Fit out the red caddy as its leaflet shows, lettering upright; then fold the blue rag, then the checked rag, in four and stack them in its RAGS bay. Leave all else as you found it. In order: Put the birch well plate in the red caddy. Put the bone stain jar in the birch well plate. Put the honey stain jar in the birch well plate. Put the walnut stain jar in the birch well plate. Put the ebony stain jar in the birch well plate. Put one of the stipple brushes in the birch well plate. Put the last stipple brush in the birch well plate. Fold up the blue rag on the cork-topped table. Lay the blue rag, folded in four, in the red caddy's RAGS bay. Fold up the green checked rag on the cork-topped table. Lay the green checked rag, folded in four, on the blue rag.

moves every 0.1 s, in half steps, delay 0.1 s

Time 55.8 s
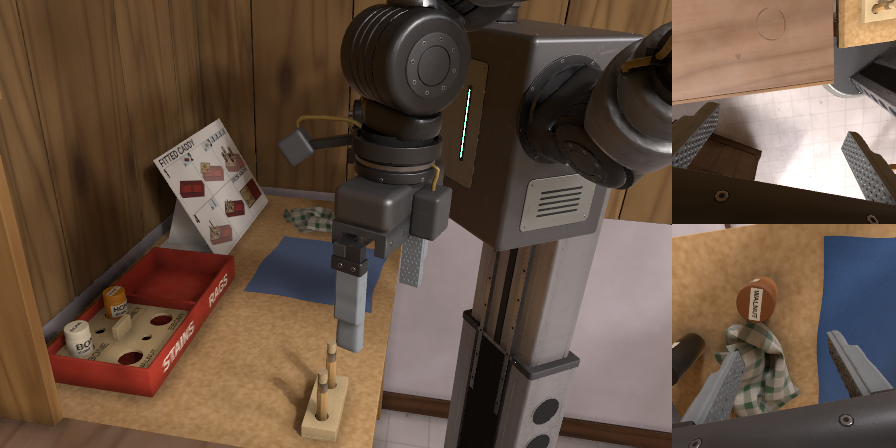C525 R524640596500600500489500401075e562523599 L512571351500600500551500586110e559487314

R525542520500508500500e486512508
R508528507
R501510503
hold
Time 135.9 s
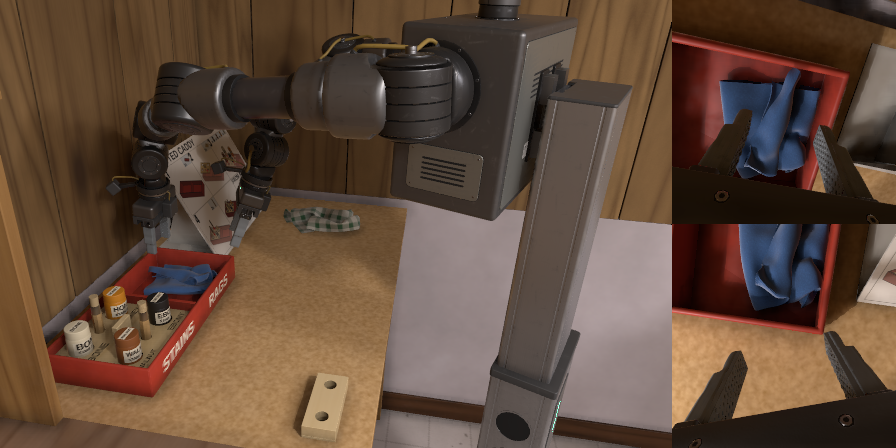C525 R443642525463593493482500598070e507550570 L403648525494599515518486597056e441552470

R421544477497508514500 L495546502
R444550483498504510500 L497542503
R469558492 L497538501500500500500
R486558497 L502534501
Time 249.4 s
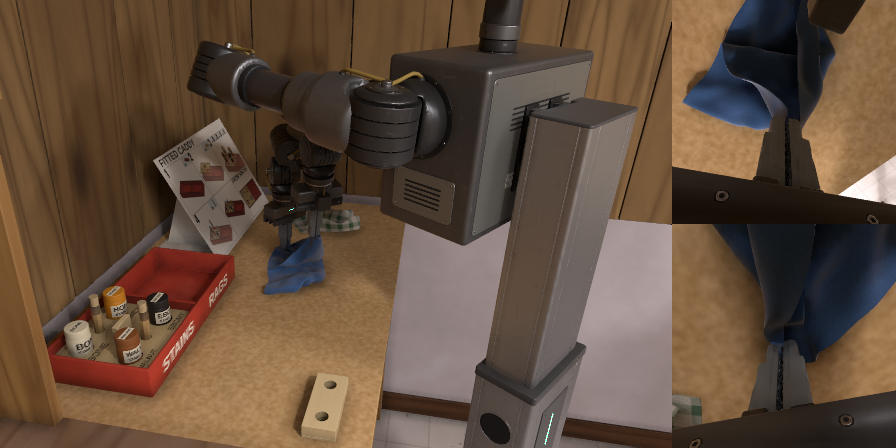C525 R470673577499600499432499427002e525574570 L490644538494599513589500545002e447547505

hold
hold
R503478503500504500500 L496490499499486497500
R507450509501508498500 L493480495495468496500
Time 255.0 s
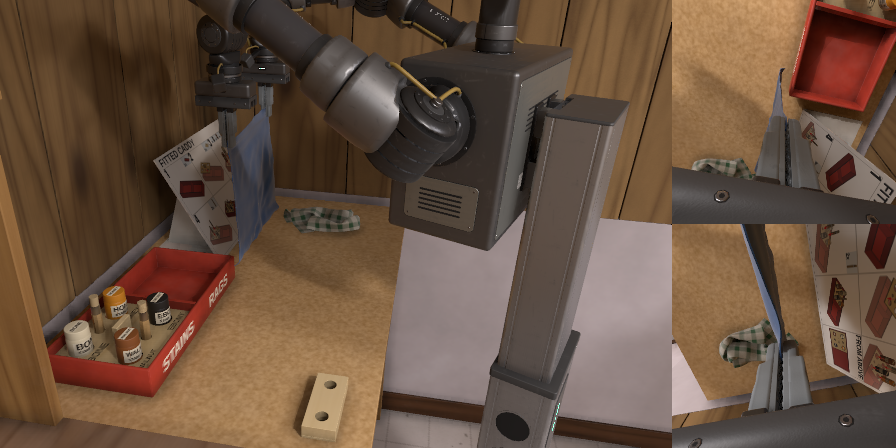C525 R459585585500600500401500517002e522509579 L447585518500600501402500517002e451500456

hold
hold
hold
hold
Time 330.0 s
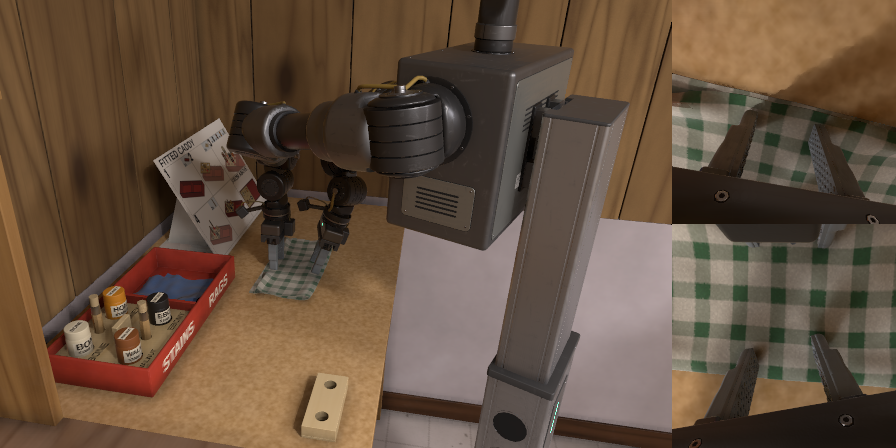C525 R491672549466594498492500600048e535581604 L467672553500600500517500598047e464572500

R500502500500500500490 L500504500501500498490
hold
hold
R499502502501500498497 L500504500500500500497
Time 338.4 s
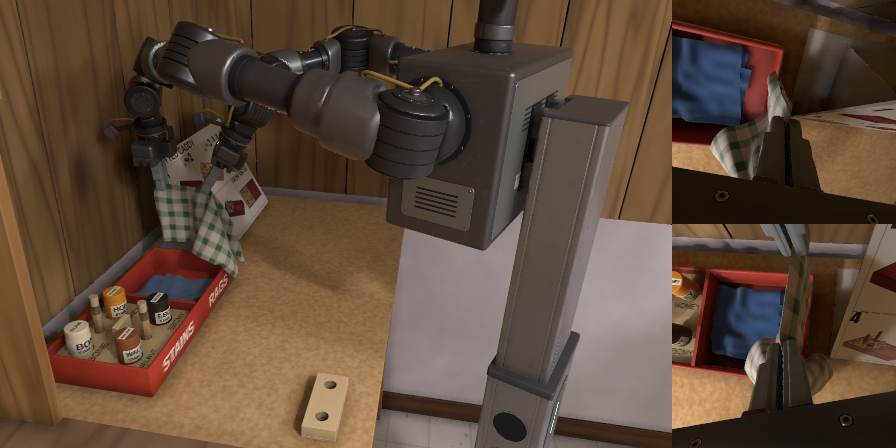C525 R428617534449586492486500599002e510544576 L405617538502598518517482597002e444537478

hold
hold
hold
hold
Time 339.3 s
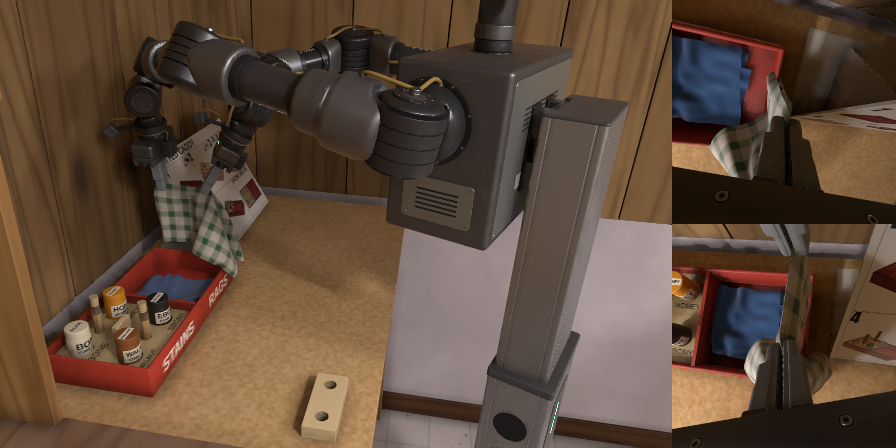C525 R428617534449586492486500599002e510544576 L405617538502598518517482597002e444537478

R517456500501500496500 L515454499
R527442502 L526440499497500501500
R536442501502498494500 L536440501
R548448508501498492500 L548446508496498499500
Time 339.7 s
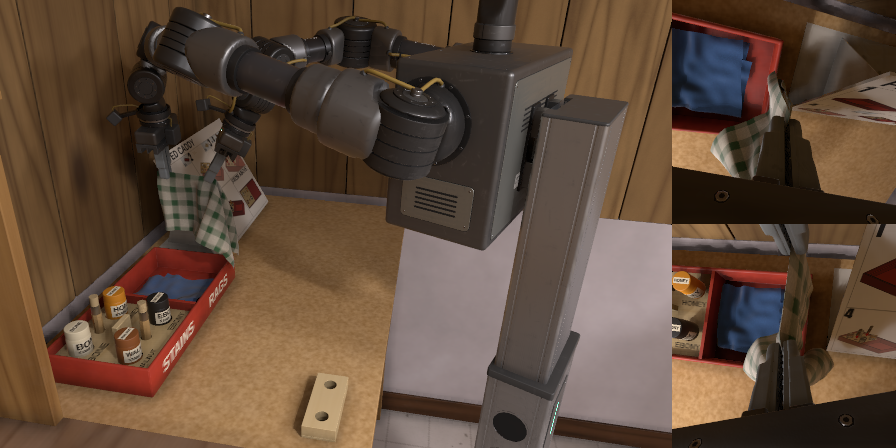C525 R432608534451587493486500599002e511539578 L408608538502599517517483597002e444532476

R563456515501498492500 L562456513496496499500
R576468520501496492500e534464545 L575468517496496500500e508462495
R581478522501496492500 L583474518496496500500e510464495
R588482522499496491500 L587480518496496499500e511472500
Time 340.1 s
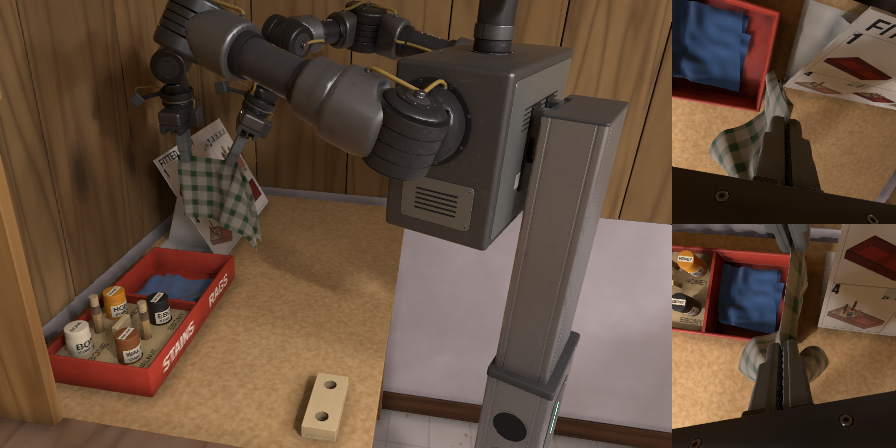C525 R445600537455589493484499599002e517531584 L421600540502599514515486598002e445524474

R586486522501498492500 L587486518498496499500e513474505
R580492520501498492500 L582492516498496499500e516472508
R575496517501498492500e535474532 L576496514498496499500
R571500516501496492500e535464526 L571500510498496499500
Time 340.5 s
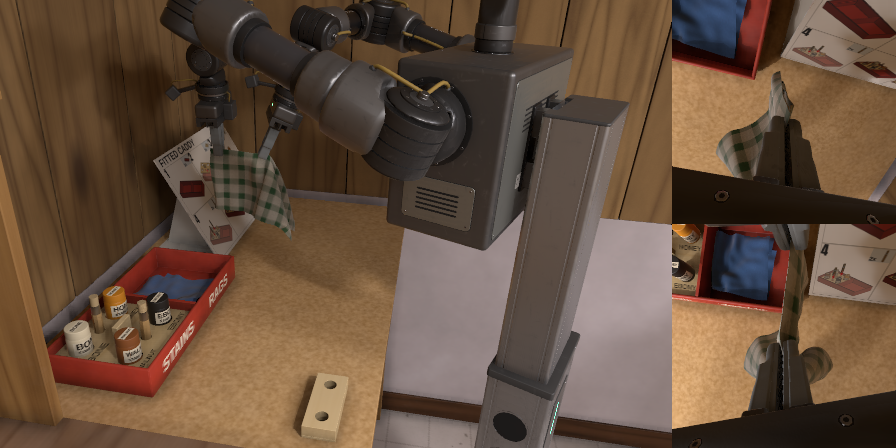C525 R463598541460591493482500598002e524527594 L438598544501599512512488599002e448518475

R568502513501496492500 L569502509498496499500
R569504511501496492500 L567504508498496499500
R567508510501498492500 L567506508498496499500
R568510513501498492500 L567508508498496499500
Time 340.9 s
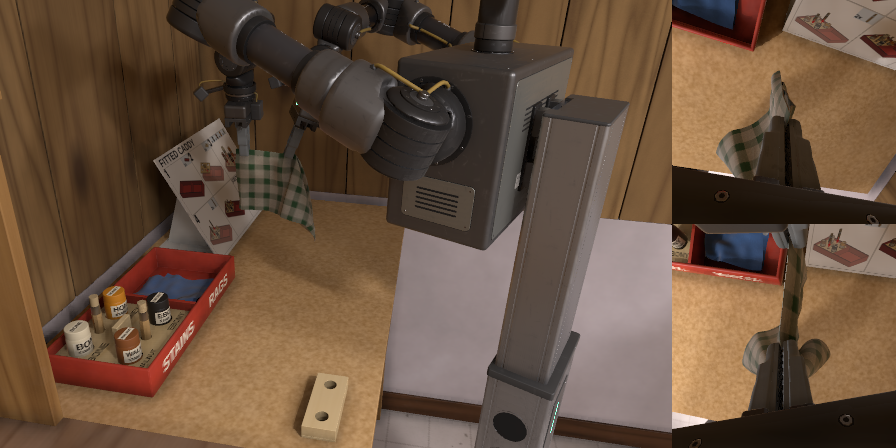C525 R477598544464593493480500598002e531522599 L452598546501599511509489599002e450517477

R567508510501496492500 L566508508
R567508510503496493500e527482519 L566508508500496500500
R565508510503498493500e528466511 L566510508500496500500
R560508510500498494500e528474511 L560508506498496499500
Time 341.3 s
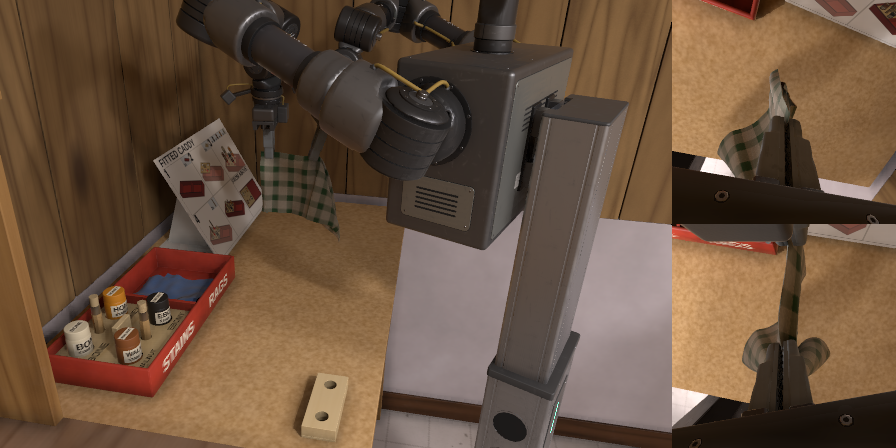C525 R490600546469595493478500598002e536521604 L466600548501599511506489599002e452518481

R551506506500498494500e523484513 L550506504
R530504505 L529504502
hold
hold
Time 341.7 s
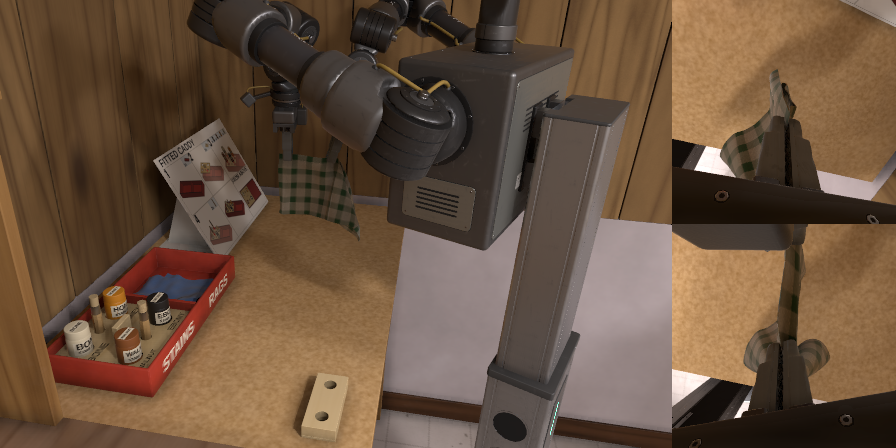C525 R499601548471596493477500597002e541517606 L475601549501600510505490599002e455519485

hold
R501500498
hold
hold
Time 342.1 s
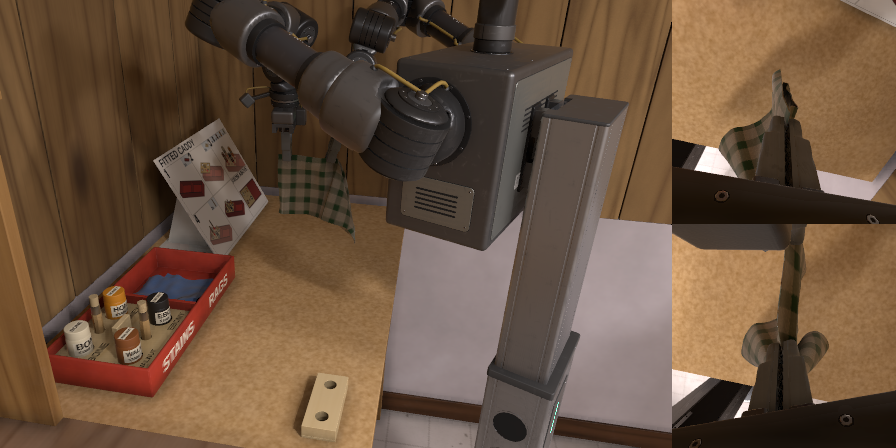C525 R499601548472596493477500597002e541517606 L474601548501599510505490599002e455519485

R504500500
hold
hold
hold
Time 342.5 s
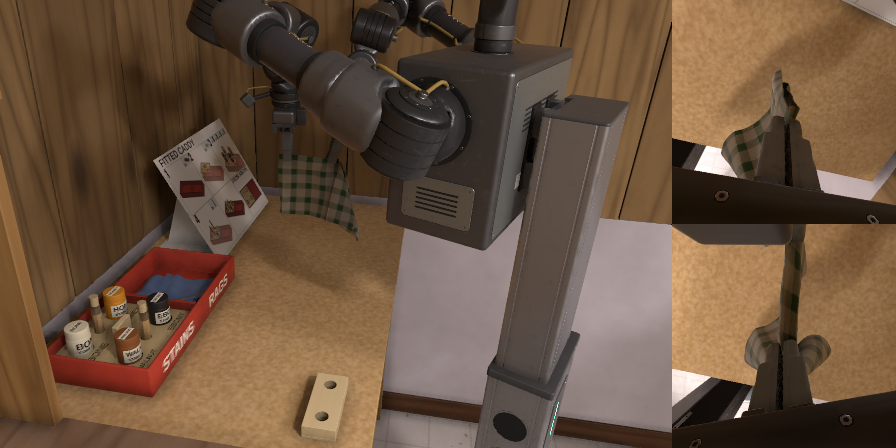C525 R499601548472596493477500597002e541517606 L475601549501600510505490599002e455519485

hold
hold
hold
hold
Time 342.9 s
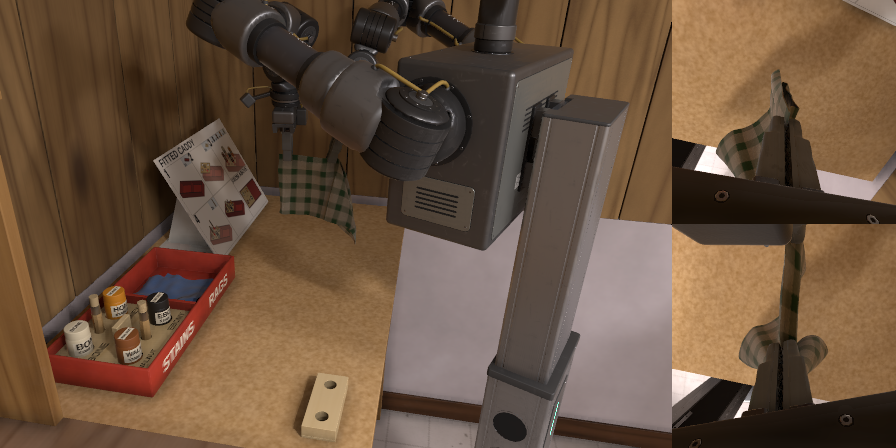C525 R499601548472596493477500597002e541517606 L475601549501600510505490599002e455519485

hold
hold
hold
hold
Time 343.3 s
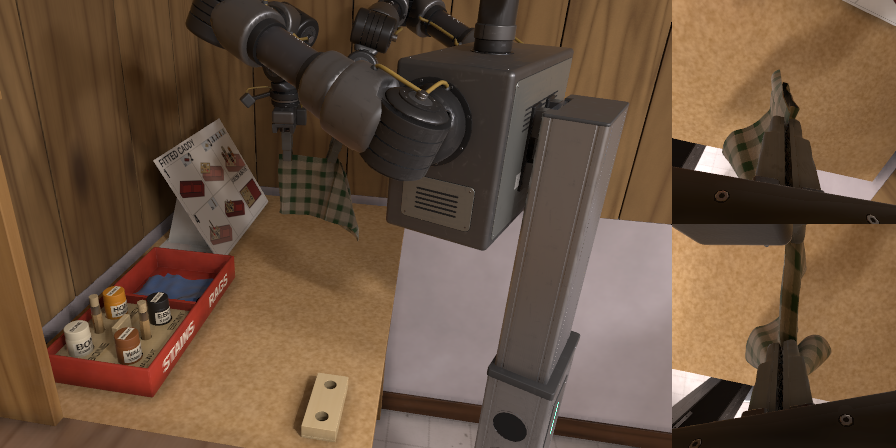C525 R499601548472596493477500597002e541517606 L475601549501599510505490599002e455519485

hold
hold
hold
hold
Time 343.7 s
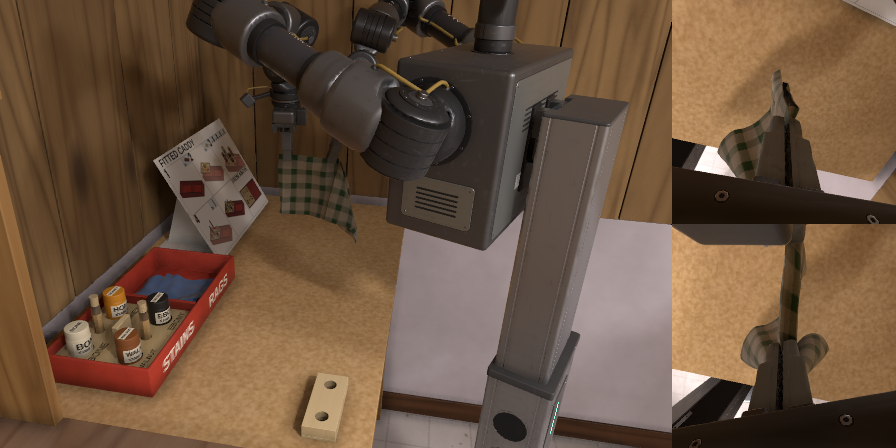C525 R499601548472596493477500597002e541517606 L475601549501600510505490599002e455519485

hold
hold
hold
hold
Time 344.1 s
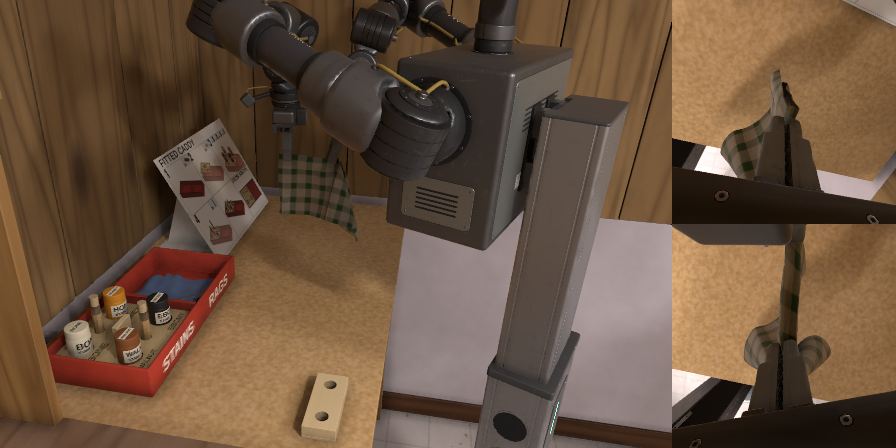C525 R499601548472596493477500597002e541517606 L475601549501599510505490599002e455519485

hold
hold
hold
hold
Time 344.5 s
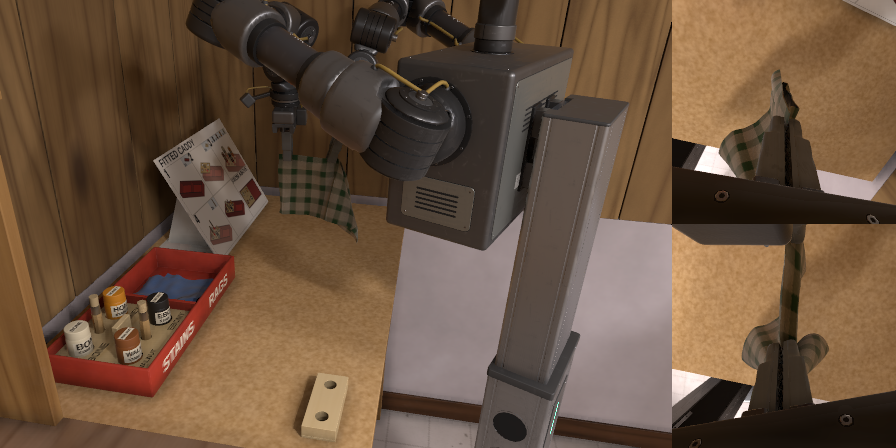C525 R499601548472596493477500597002e541517606 L475601549501599510505490599002e455519485

hold
hold
hold
hold
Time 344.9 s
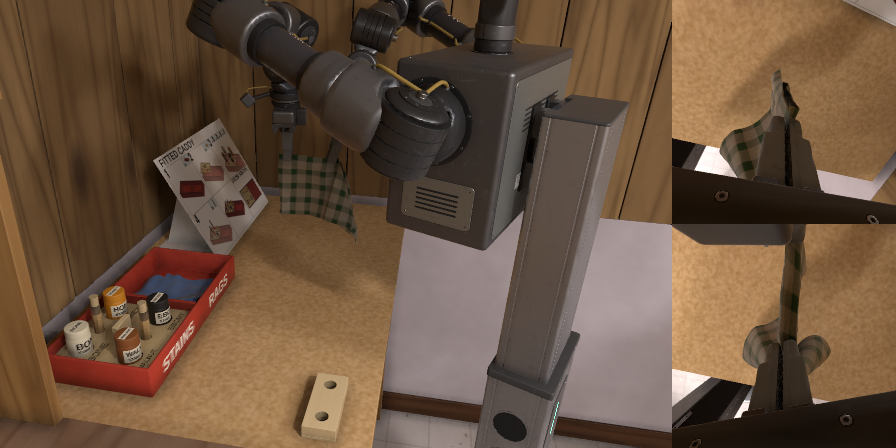C525 R499601548472596493477500597002e541517606 L475601549501599510505490599002e455519485

hold
hold
hold
R502500501500500500523
hold
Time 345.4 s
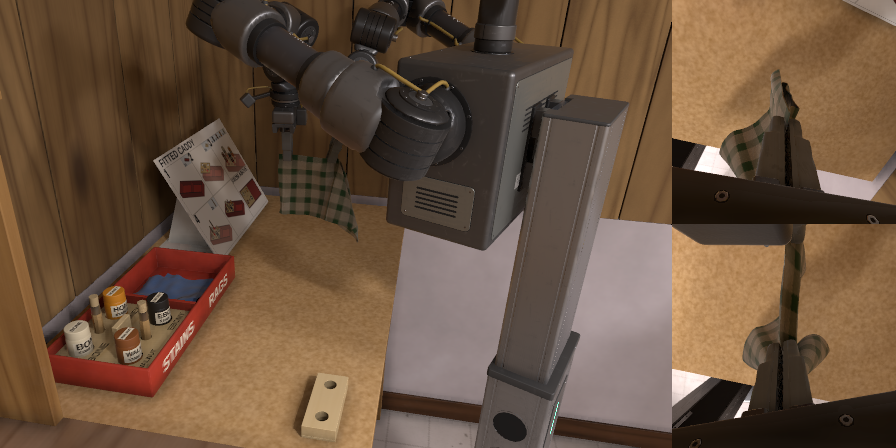C525 R499601548472596493477500597002e541517606 L475601549501599510505490599002e455519485

hold
hold
R500496500
R507482509
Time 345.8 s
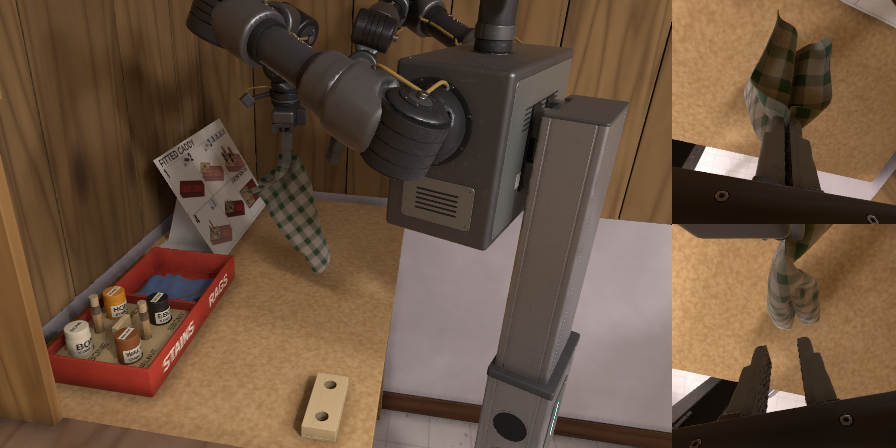C525 R499601548472596493477500597025e541517606 L474601549501600510505490599002e455519485

R518464520500498500503
R523458534500496500500 L497492501
R525462548503490497511 L494484504e506480496
R514484570505476491500 L490480505e508476495
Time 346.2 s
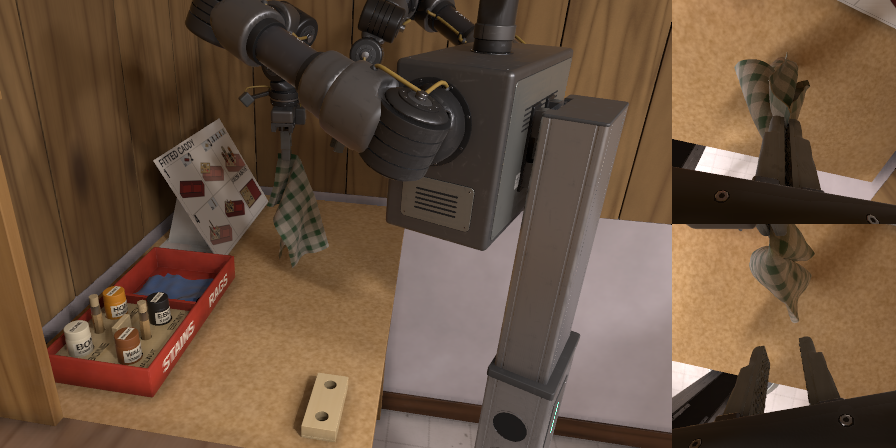C525 R503595553472596493475500597035e548513609 L474600549501599510505490599002e455518485

R503506589508464486513 L488480504
R496524601508456484500e542528535 L485480505501500498500
R491528603509452482510e528506517 L485480507
R486538599508450484500e511502506 L486480503
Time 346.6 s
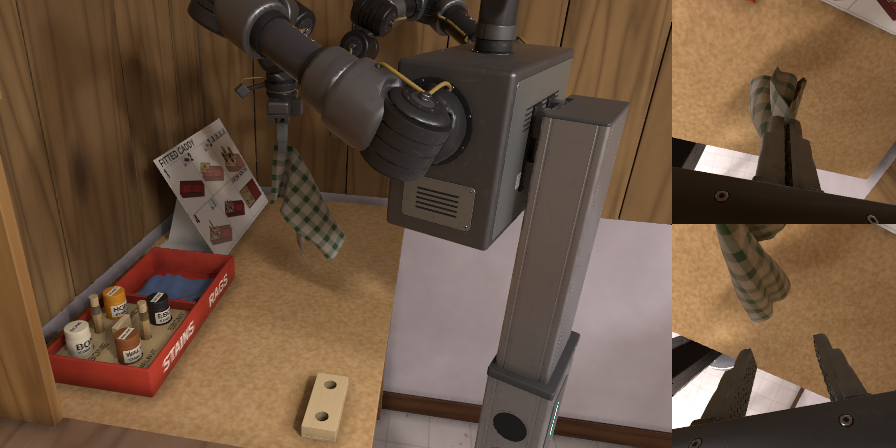C525 R504596571483598492451499587059e559516617 L471596550502599510505490599002e456514484

R482548592509448488505e494516504 L489478502
R474562580507448494500e481532506 L489478502
R466574568503450497505e470540501 L488480504500502500500
R460584560503450499500 L488480504
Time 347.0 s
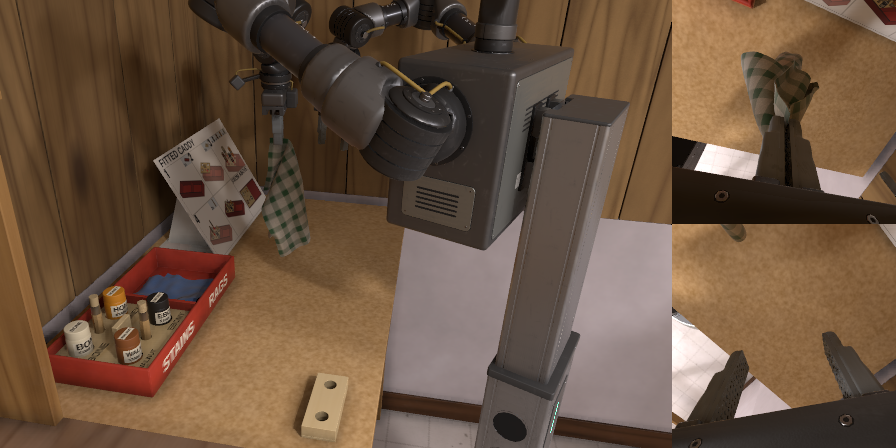C525 R499607589494599492423500564072e559520618 L469592550502599510505490599002e457512483

R459588553502452501505 L488480504e511480498
R458586548501452503500 L488480504
R462582545501454503503 L490480503
R469568537502462501500 L490482503
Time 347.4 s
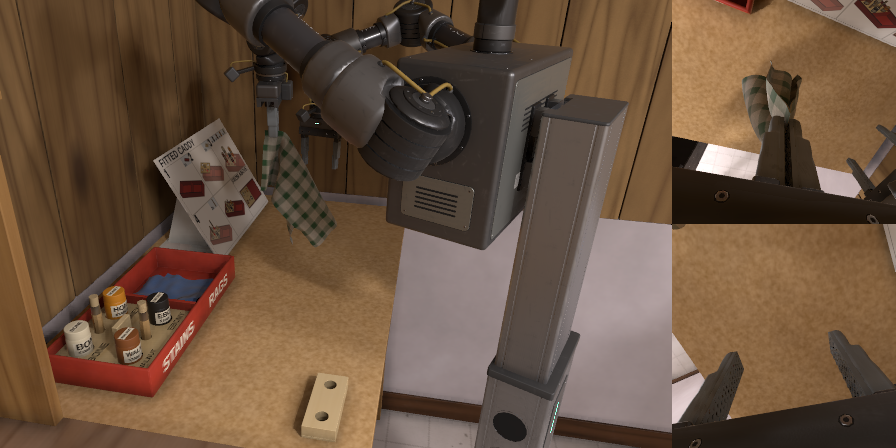C525 R491625601497599490406501534080e550530618 L466588551502599510506490599002e459509483

R475552527502472501500 L489482502
R484530513501484503500
R494510504 L498494499
hold
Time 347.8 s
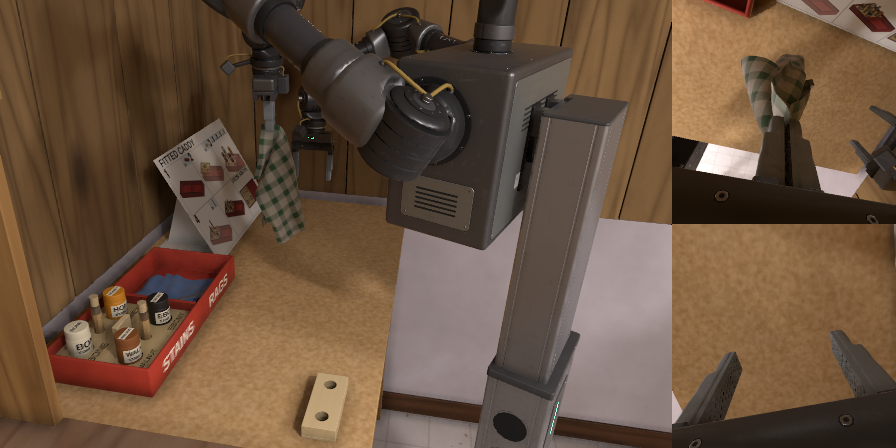C525 R487634606499599490401500517080e544537615 L464585552502599510506490599002e460507483

R501498498
hold
L498500499500502500500
hold
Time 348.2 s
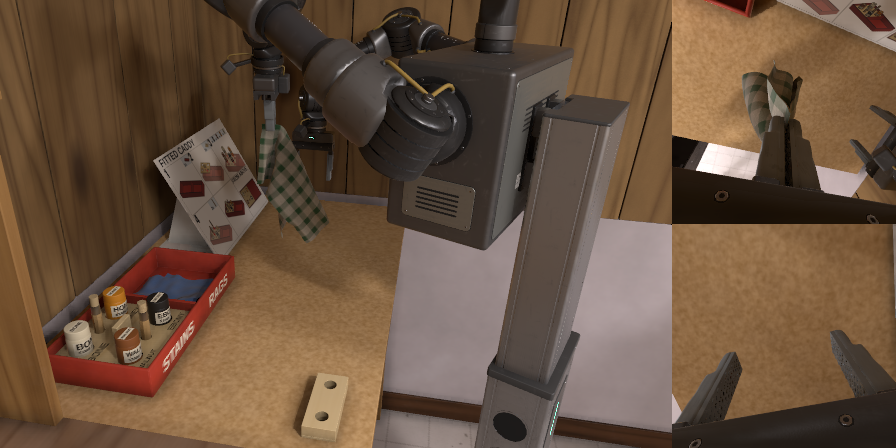C525 R487634606498599490401500517080e544537615 L465585552502599510506490599002e460507483

R496500499 L500500500500500500500
R496500499
hold
hold
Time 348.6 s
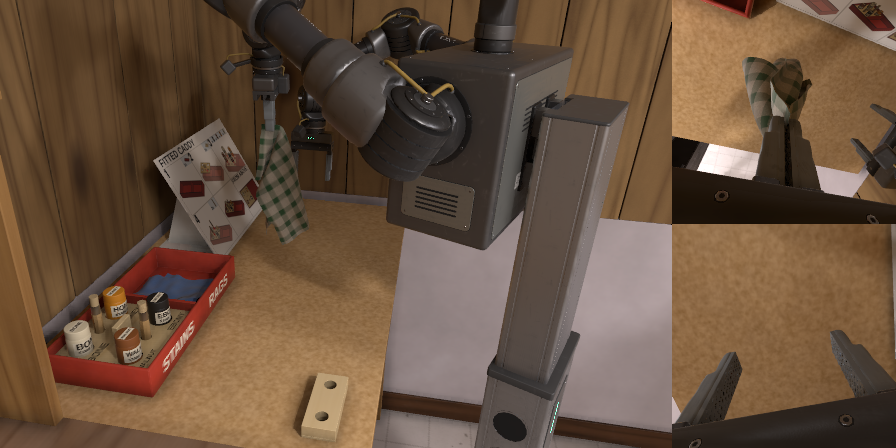C525 R486634606498599490401500517080e544537615 L465585552502599510507490599002e460507483

hold
hold
hold
hold
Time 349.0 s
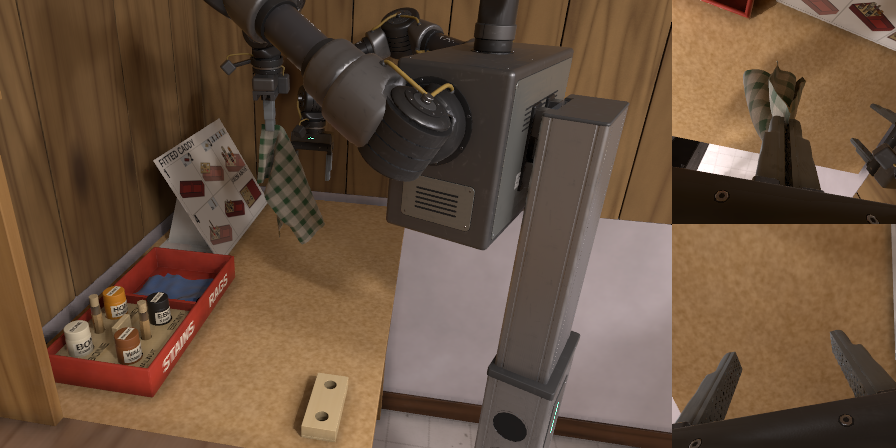C525 R486634606498599490401500517080e543537615 L465585552502599510507490599002e460507483

hold
hold
hold
hold
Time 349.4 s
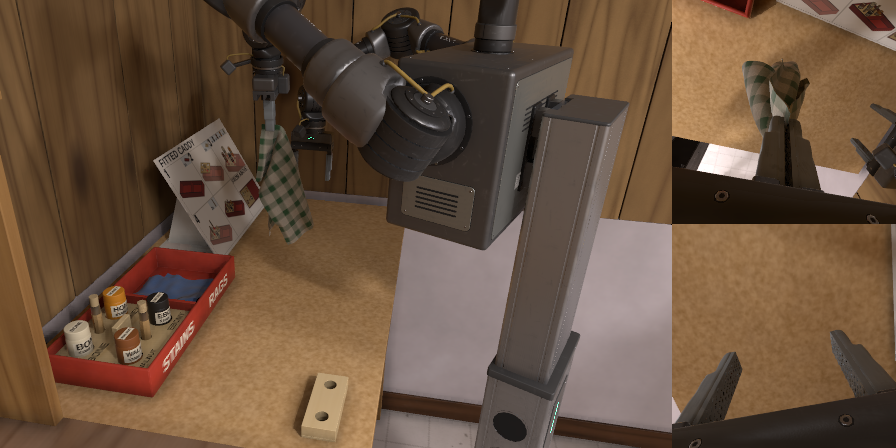C525 R486634606498599490401500517080e543537615 L465585552502599510507490599002e460507483

hold
hold
hold
hold
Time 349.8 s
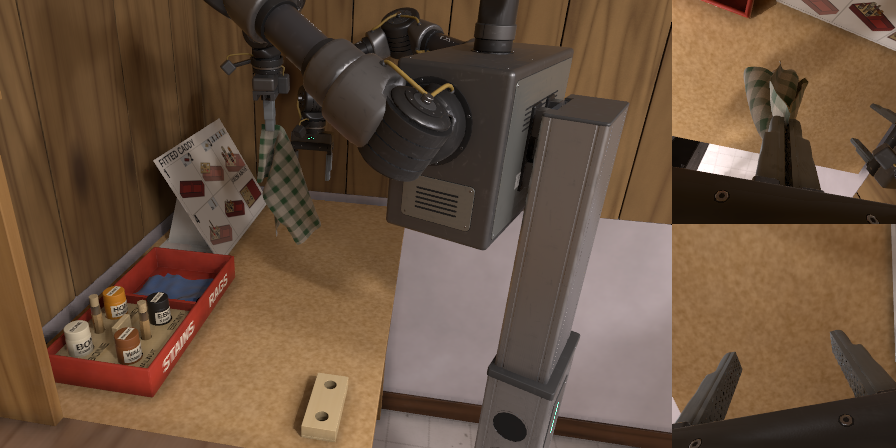C525 R486634606498599490401500517080e543537615 L465585552502599510507490599002e460507483

hold
hold
hold
hold
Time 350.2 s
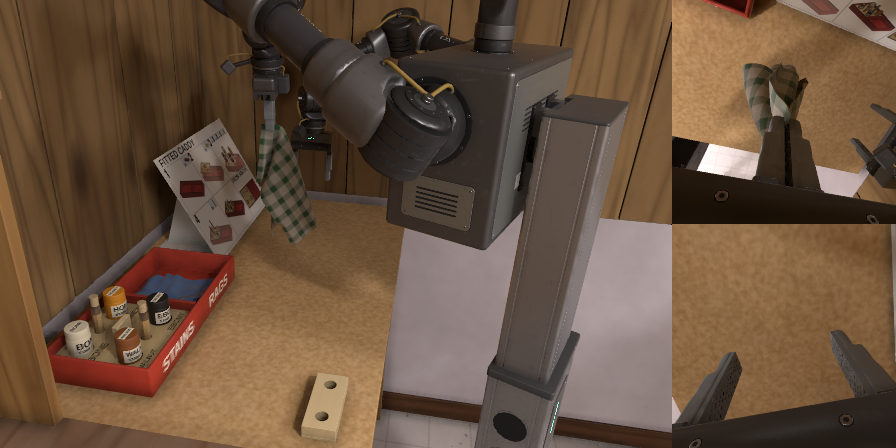C525 R486634606498599490401500517080e543537615 L465585552502599510507490599002e460507483

hold
hold
hold
hold
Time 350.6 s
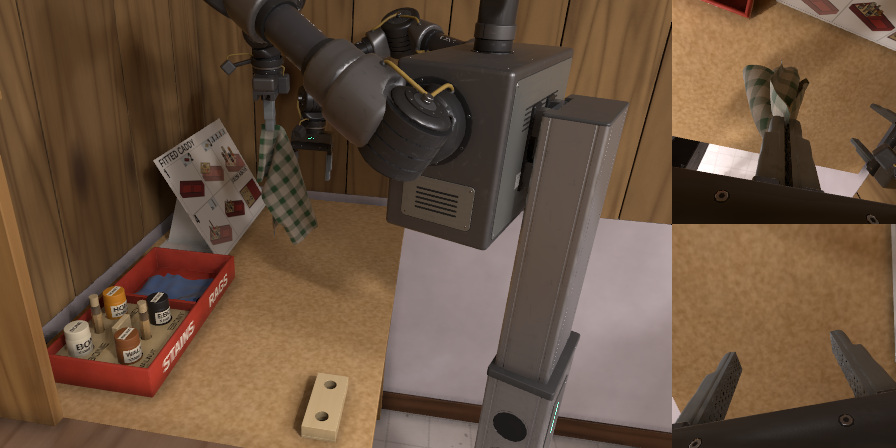C525 R486634606498599490401500517080e543537615 L465585552502599510507490599002e460507483

hold
hold
hold
hold
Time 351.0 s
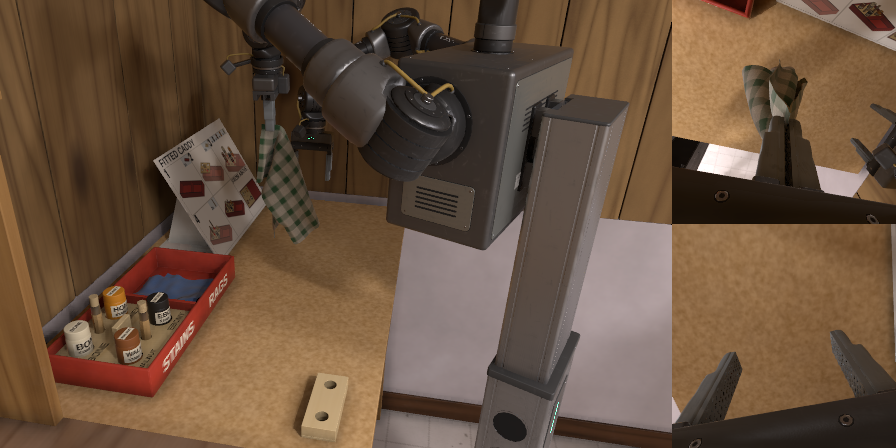C525 R486634606498599490401500517080e543537615 L465585552502599510507490599002e460507483

hold
hold
hold
hold
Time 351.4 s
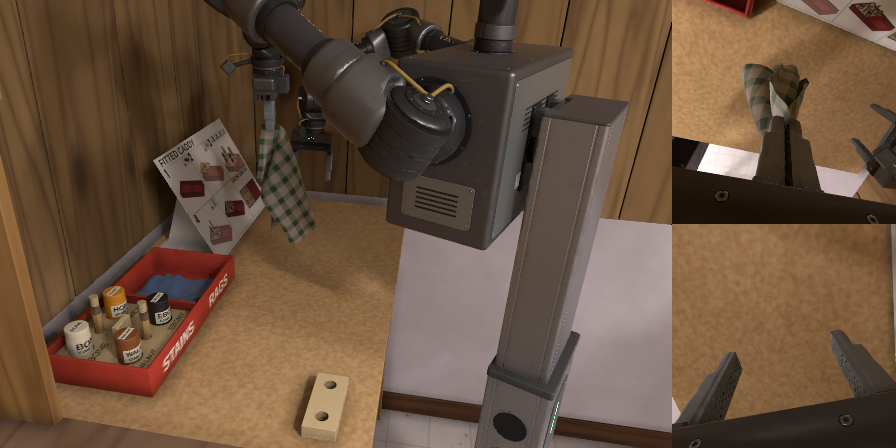C525 R486634606498599490401500517080e543537615 L465585552502599510507490599002e460507483

hold
hold
hold
hold
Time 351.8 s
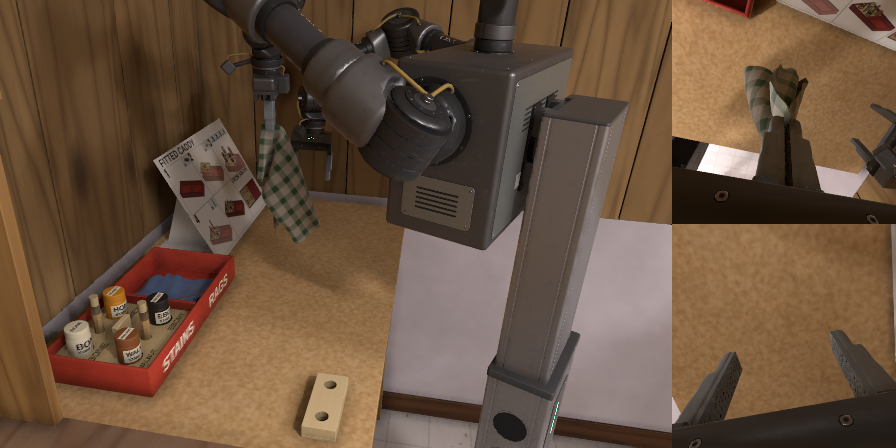C525 R486634606498599490401500517080e543537615 L465585552502599510507490599002e460507483

hold
hold
hold
hold
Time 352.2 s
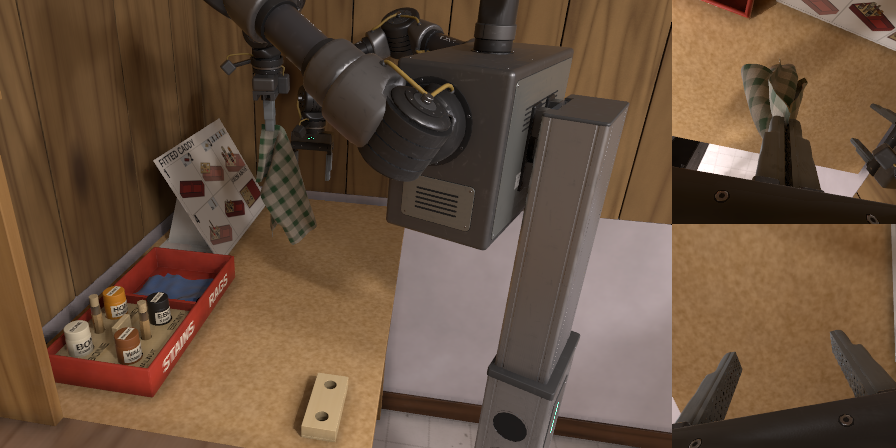C525 R486634606498599490401500517080e543537615 L465585552502599510507490599002e460507483

hold
hold
hold
hold
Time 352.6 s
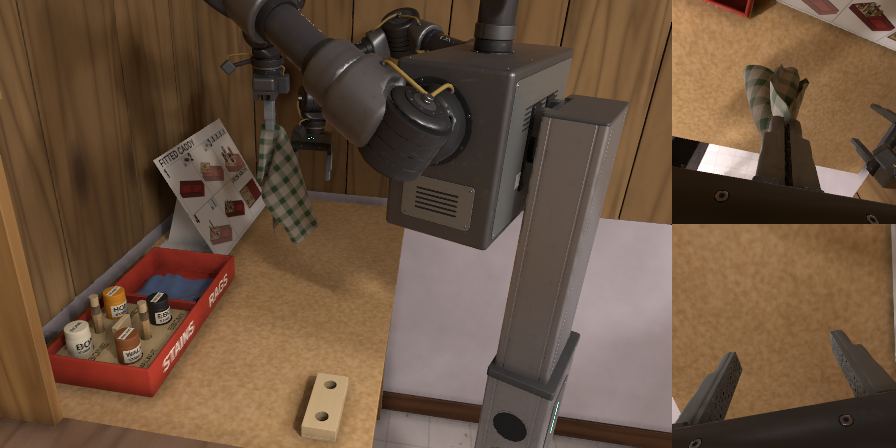C525 R486634606498599490401500517080e543537615 L465585552502599510507490599002e460507483

hold
hold
hold
hold
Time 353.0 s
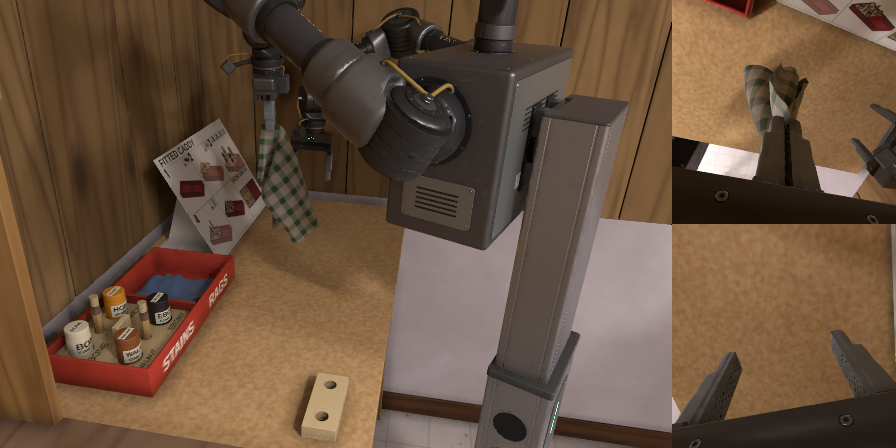C525 R486634606498599490401500517080e543537615 L465585552502599510507490599002e460507483

hold
hold
hold
hold
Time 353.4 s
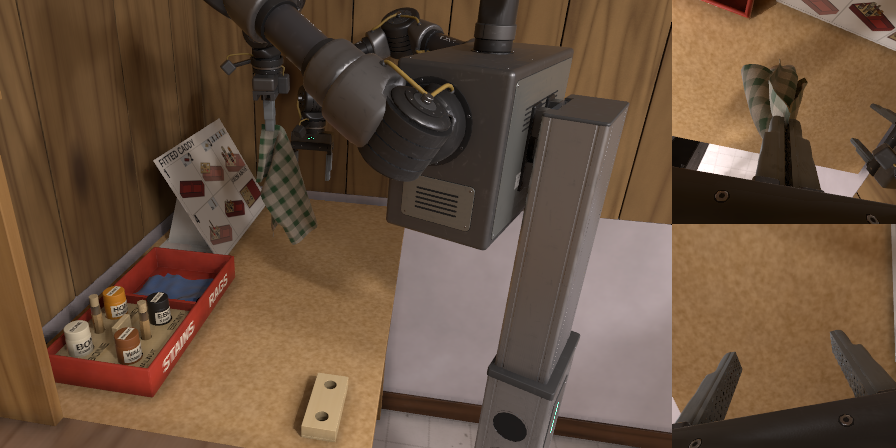C525 R486634606498599490401500517080e543537615 L465585552502599510507490599002e460507483

L480504503499508502500
L459510506499516502500
L450514509501520503500
R498500499 L454520508501520503500
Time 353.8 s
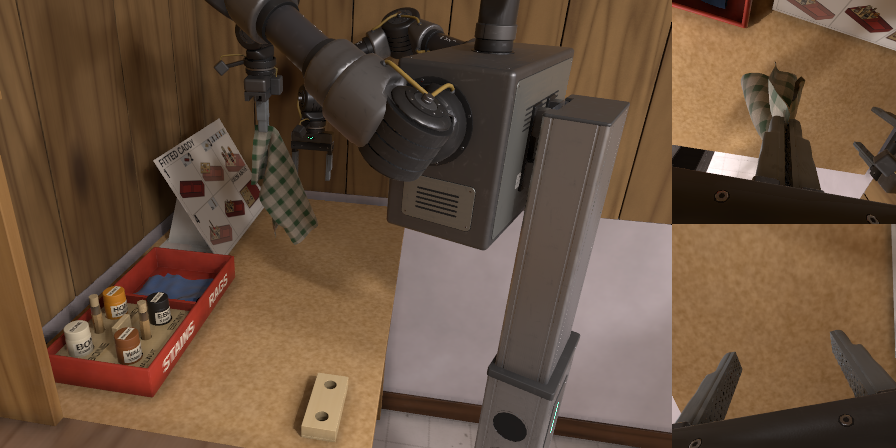C525 R486634606498599490401500517080e543537615 L460586553502600510514490598002e460507484

L476534502501516503500
L501546496500512500500
L521550491500508500500
L531550486
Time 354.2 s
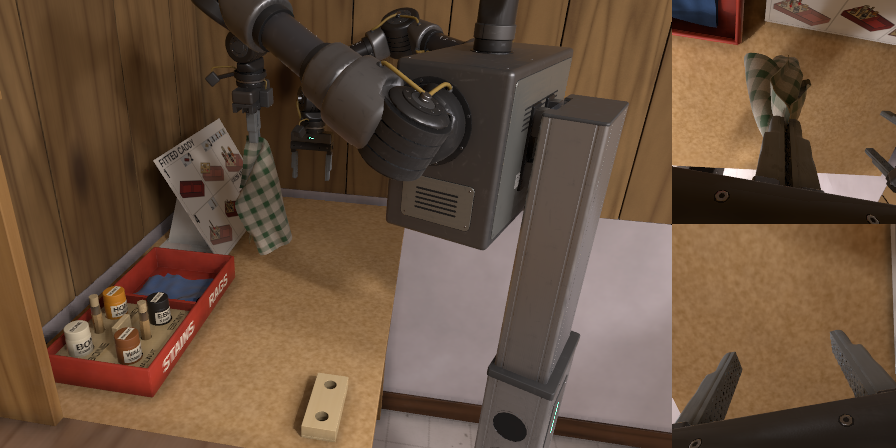C525 R486634606498599490401500517080e543537615 L456594553502600510525490596002e458511485

L541552481502502501500
L551552479
L556554476500502500500e489522500
L558552477
